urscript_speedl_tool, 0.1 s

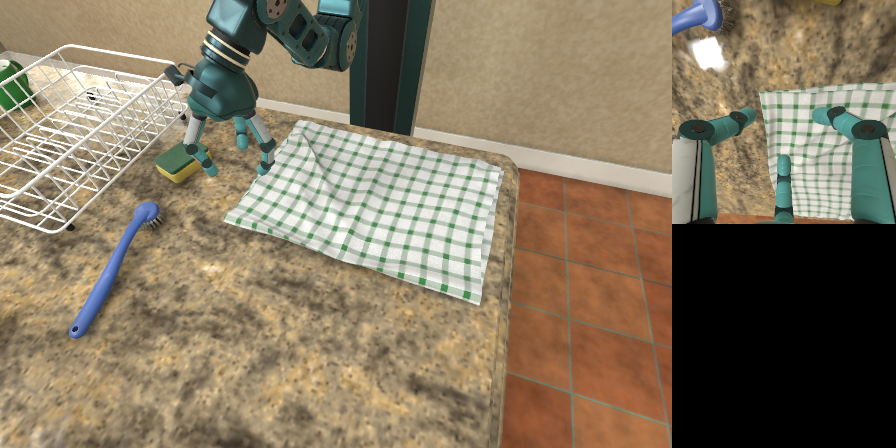R -174 386 442, -5 99 -9, 83 9 54, 75, tips 0 -45 153, 40 23 152, -39 23 152. Camera 498, -3 79 61, 100 4 0

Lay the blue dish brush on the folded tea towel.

speedl(in_tool([0.094, -0.205, 0.020, 0.15, -0.02, 0.32]), a=5)
rq_move(125)
set_thumb([0.000, 0.000, 0.000])
set_index([0.000, 0.000, 0.000])
set_middle([0.000, 0.000, 0.000])
